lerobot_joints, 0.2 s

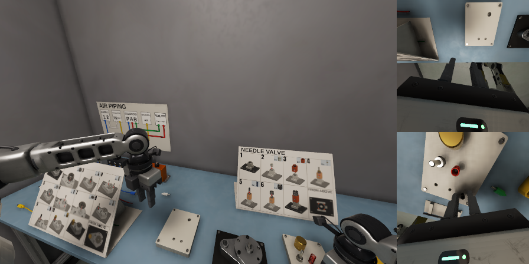R joints 61 33 -74 80 66 -85 -5, 497 -182 36, 0 0 -100, 75 -66 0, 21. L joints 104 86 -100 124 93 -92 38, 328 357 213, 0 0 -100, 0 -100 0, 35. Torso joints 468. Base. Camera 121 46 563, 82 47 -33, 49 -87 0
{"right_j1.pos": 60.5, "right_j2.pos": 33.1, "right_j3.pos": -73.8, "right_j4.pos": 79.8, "right_j5.pos": 66.1, "right_j6.pos": -84.9, "right_j7.pos": -4.7, "right_grip.pos": 20, "left_j1.pos": 104.3, "left_j2.pos": 86.4, "left_j3.pos": -100.5, "left_j4.pos": 124.1, "left_j5.pos": 93.0, "left_j6.pos": -92.4, "left_j7.pos": 37.7, "left_grip.pos": 32, "t1.pos": 467.6, "forward.pos": 0.0, "left.pos": 0.0, "turn_left.pos": 0.0}

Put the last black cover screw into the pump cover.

{"right_j1.pos": 60.5, "right_j2.pos": 33.1, "right_j3.pos": -73.8, "right_j4.pos": 79.8, "right_j5.pos": 66.2, "right_j6.pos": -84.9, "right_j7.pos": -4.7, "right_grip.pos": 0, "left_j1.pos": 104.3, "left_j2.pos": 86.4, "left_j3.pos": -100.5, "left_j4.pos": 124.1, "left_j5.pos": 93.0, "left_j6.pos": -92.4, "left_j7.pos": 37.7, "left_grip.pos": 32, "t1.pos": 467.6, "forward.pos": 0.1, "left.pos": 0.0, "turn_left.pos": 0.0}
